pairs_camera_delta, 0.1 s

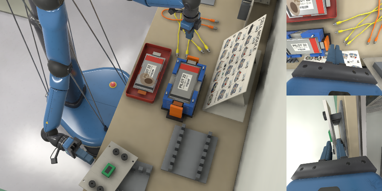R -226 272 1717, 84 47 -28, 2 48 88, 18. L 211 -273 1842, 6 51 86, 56 -73 40, 4. Base. Camera 1677, -2 -48 -87

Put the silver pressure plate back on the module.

R: position x=+0 y=+1 z=+1 | L: position x=+0 y=+0 z=+0 grip=+3 | base forward=+0 left=+0 turn_left=+0.0
